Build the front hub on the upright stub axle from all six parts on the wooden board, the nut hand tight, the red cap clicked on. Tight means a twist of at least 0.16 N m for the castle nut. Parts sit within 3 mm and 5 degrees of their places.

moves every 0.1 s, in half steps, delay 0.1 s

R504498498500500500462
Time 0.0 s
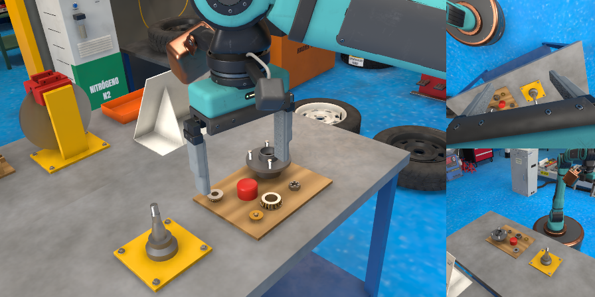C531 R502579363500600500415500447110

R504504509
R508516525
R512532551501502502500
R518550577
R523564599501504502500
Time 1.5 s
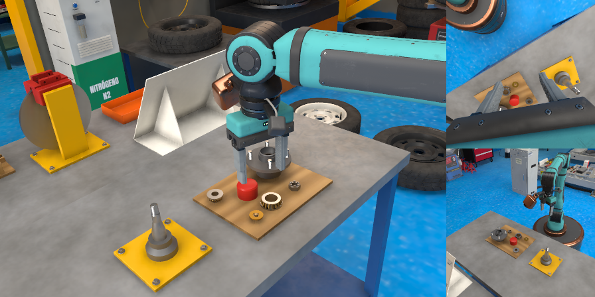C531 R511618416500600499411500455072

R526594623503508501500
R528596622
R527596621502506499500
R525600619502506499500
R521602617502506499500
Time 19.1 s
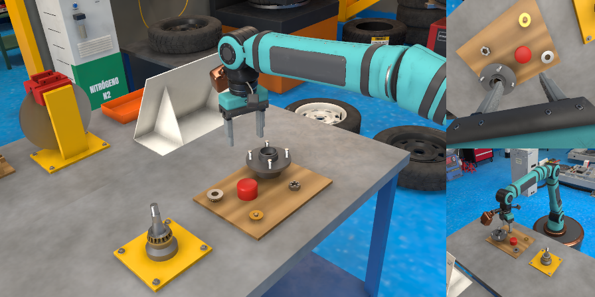C531 R507636483500600500410499456072

R585560586
R558558558500494500500
R536550535
R517534515
hold
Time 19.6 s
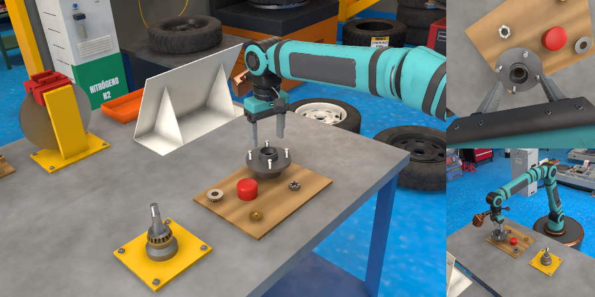C531 R520647497499600499413499452072

hold
hold
hold
R500512500
R498526501500498500500
R497542499
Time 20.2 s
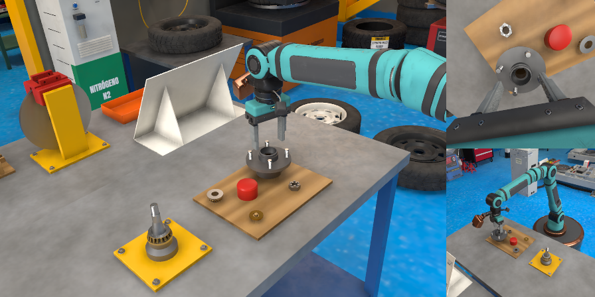C531 R521649497500600500413499451072

R499548498
R501542497
R501534497
hold
hold
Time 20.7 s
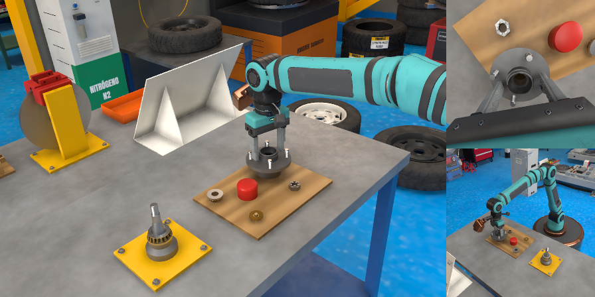C531 R520658497500600499413499451072

hold
hold
R502498499500500500460
R502498499500500500460
R502498499500500500460
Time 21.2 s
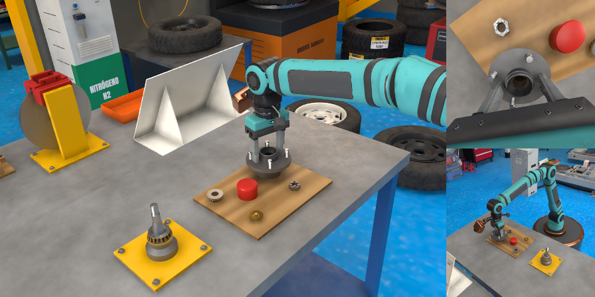C531 R520659497500600499413499451058

R501498497500500500490
R502498499500500500490
R502498499500500500490
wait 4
R498482496
R494466491
R481446475
R466426458
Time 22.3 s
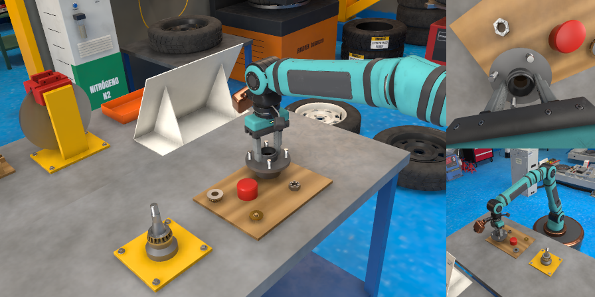C531 R520659497500600499413500451052

R448406437503500501500
R436406422
R425410412
R417418406
R411426402
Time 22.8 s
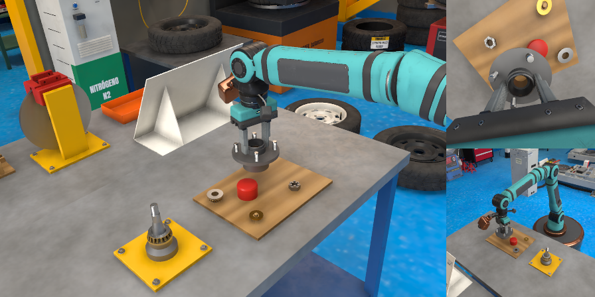C531 R510645486500600500413500451052

R408430401
R410432401
R411432402
R412434400
R411436398
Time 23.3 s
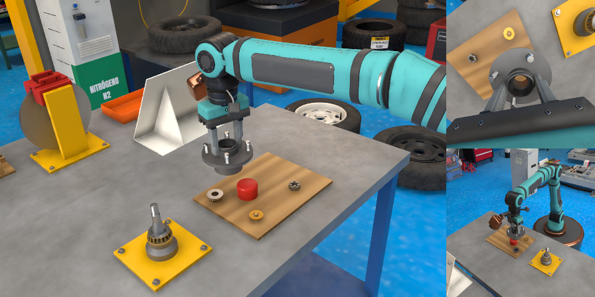C531 R492633466500600500413500451052

R410440396
R408444397
R406450396
R406454396
R411460398
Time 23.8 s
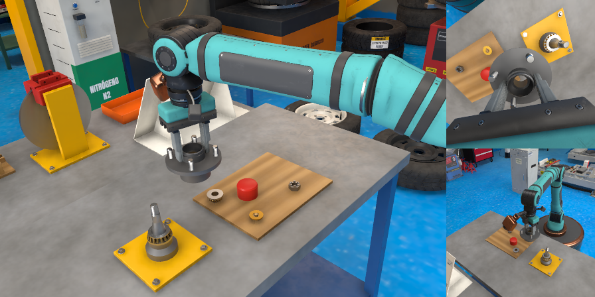C531 R474624446500600500413500451052

R418466404
R430480418
R443494435
R464506459
R482514477
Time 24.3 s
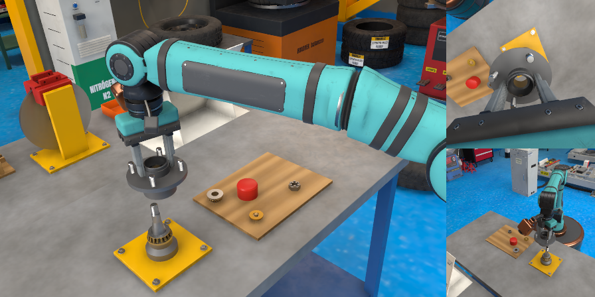C531 R458620428500600500413500451052

R494510490
hold
hold
hold
hold
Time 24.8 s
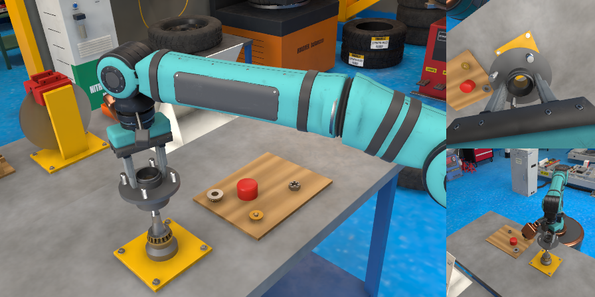C531 R455624425500600500413500451052

R504506498
R504526498
R504544498
R504554498
R504560500
R504562500
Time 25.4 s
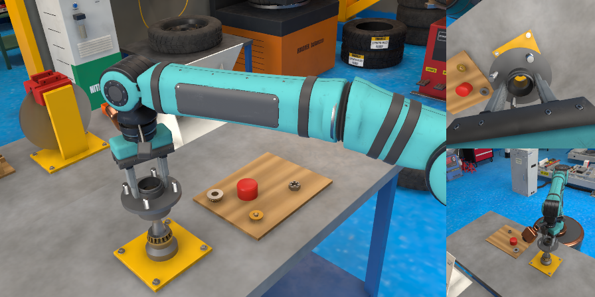C531 R455631425500600500413500451052

R504554500
R504544498
R502532499
R502522499
R502518499
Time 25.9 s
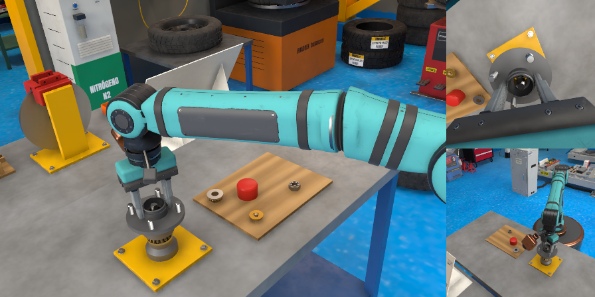C531 R455644425500600500413500451052

R502514499
R502506499
hold
hold
hold
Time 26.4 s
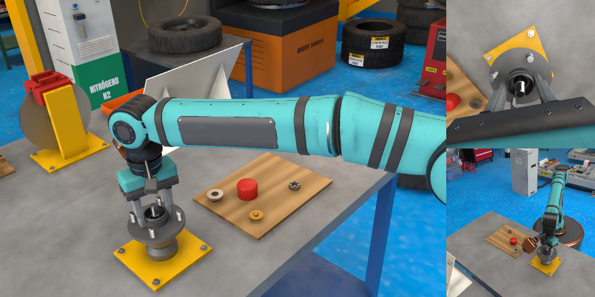C531 R455649425500600500413500451052

R504498498500500500515
R504498498500500500514
hold
hold
hold
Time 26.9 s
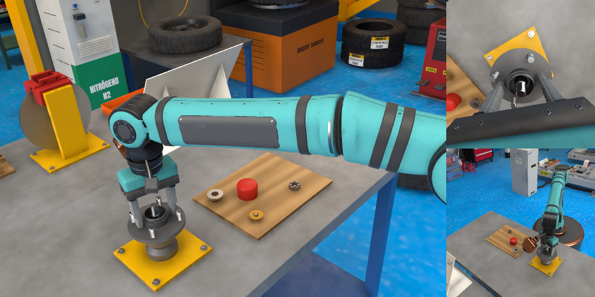C531 R455649425500600500413500451066

hold
hold
R502476499500500500503
R503454501
R507436506
R512432514
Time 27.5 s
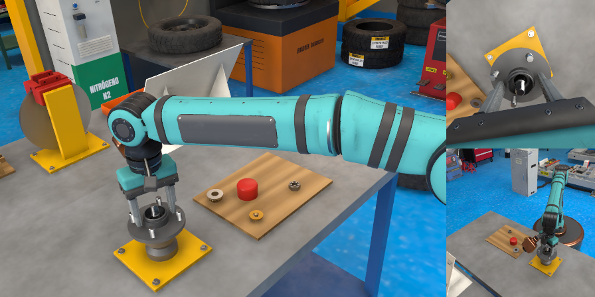C531 R455647425500600500413500451066

R528442538500498500503
R545458564500496500495
R565484597
R577506620500494500500
R583528630500494500500
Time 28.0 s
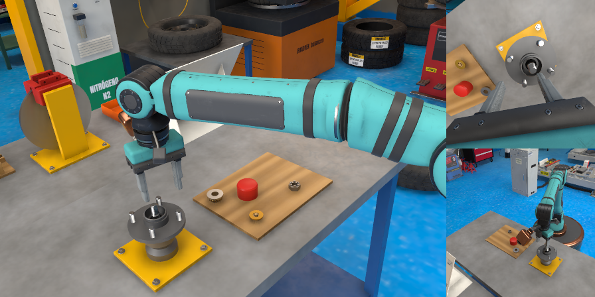C531 R460637434500600500414500450064

R585542630500492500500
R585558625
R584570617501494502500
R573584600503494501500
R558592580
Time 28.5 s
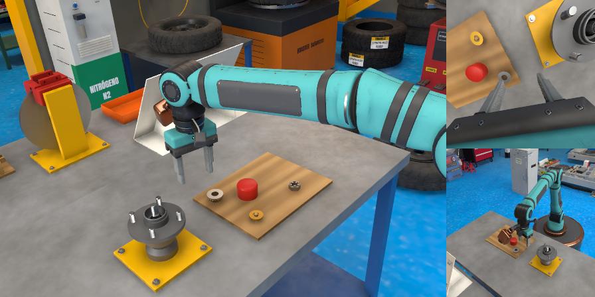C531 R476646460500600499416499446064

R538584551502496499500
R522568528
R511542511
R505520502
hold
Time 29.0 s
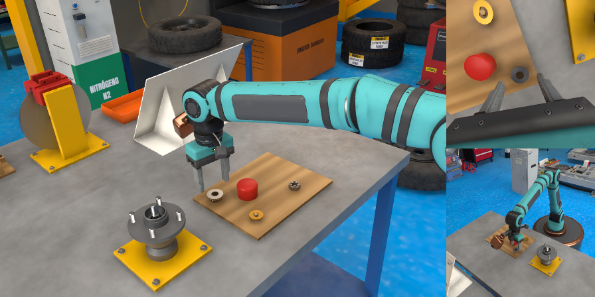C531 R483662470500600500417500444064

hold
hold
R502512499
R502524499
R502532499
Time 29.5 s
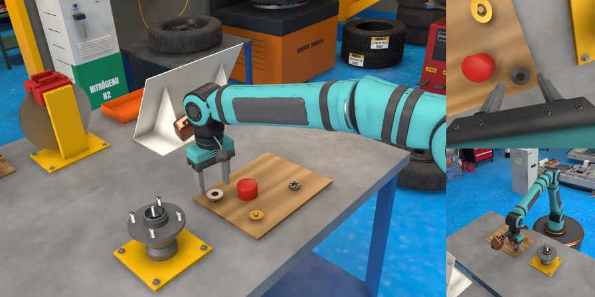C531 R484664470500600500417500444064

R502532499
R504522498
hold
hold
hold
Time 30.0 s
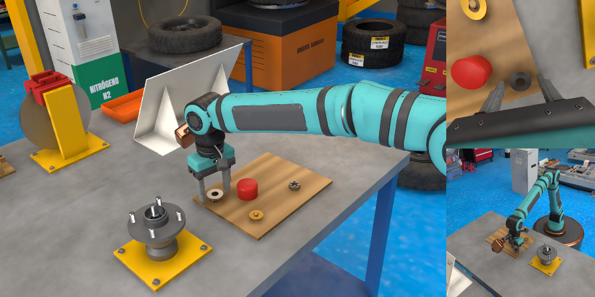C531 R484669470500600500417500444064

hold
R502496499500500500460
R502496499500500500460
R502496499500500500460
R502498499500500500460
R502496499500500500490
R502496499500500500490
R502496499500500500490
hold
